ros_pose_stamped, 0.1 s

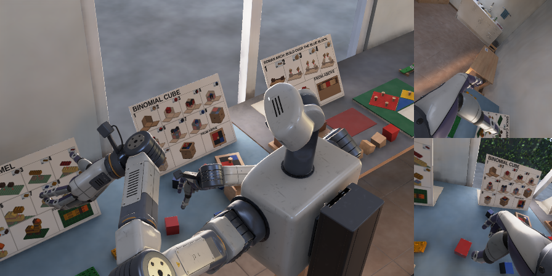R 499 -24 889, 18 28 -94, 84 -55 0, 39, tips 15 9 125, 15 83 126, 6 43 73, -10 40 65, -21 39 59. L 403 439 1355, 93 16 -34, 28 -89 35, 96, tips 15 12 123, 21 -106 124, 4 -106 125, -13 -107 122, -28 -104 102. Base. Camera -484 860 2225, 54 -55 -63, -71 -71 1
right_pose: {position: {x: 0.4995, y: -0.0242, z: 0.8890}, orientation: {x: -0.867, y: -0.468, z: -0.151, w: 0.082}}
right_gripper: {position: 0.0392}
right_thumb: {thumb_x: 0.0152, thumb_y: 0.0088, thumb_z: 0.1253}
right_index: {index_x: 0.0152, index_y: 0.0829, index_z: 0.1262}
right_middle: {middle_x: 0.0061, middle_y: 0.0431, middle_z: 0.0731}
right_ring: {ring_x: -0.0101, ring_y: 0.0403, ring_z: 0.0650}
right_little: {little_x: -0.0213, little_y: 0.0393, little_z: 0.0586}
left_pose: {position: {x: 0.4029, y: 0.4386, z: 1.3551}, orientation: {x: 0.788, y: 0.223, z: 0.571, w: 0.059}}
left_gripper: {position: 0.0960}
left_thumb: {thumb_x: 0.0150, thumb_y: 0.0120, thumb_z: 0.1231}
left_index: {index_x: 0.0211, index_y: -0.1056, index_z: 0.1242}
left_middle: {middle_x: 0.0039, middle_y: -0.1062, middle_z: 0.1253}
left_ring: {ring_x: -0.0126, ring_y: -0.1069, ring_z: 0.1215}
left_little: {little_x: -0.0281, little_y: -0.1044, little_z: 0.1022}
base: {forward: 0.0000, left: 0.0000, turn_left: 0.000}

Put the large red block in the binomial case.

right_pose: {position: {x: 0.5043, y: -0.0043, z: 0.8516}, orientation: {x: -0.867, y: -0.468, z: -0.153, w: 0.083}}
right_gripper: {position: 0.0276}
right_thumb: {thumb_x: 0.0157, thumb_y: 0.0129, thumb_z: 0.1242}
right_index: {index_x: 0.0157, index_y: 0.0807, index_z: 0.1251}
right_middle: {middle_x: 0.0062, middle_y: 0.0431, middle_z: 0.0731}
right_little: {little_x: -0.0210, little_y: 0.0393, little_z: 0.0584}
left_pose: {position: {x: 0.4027, y: 0.4384, z: 1.3549}, orientation: {x: 0.788, y: 0.223, z: 0.571, w: 0.059}}
base: {forward: 0.0000, left: -0.0003, turn_left: 0.000}
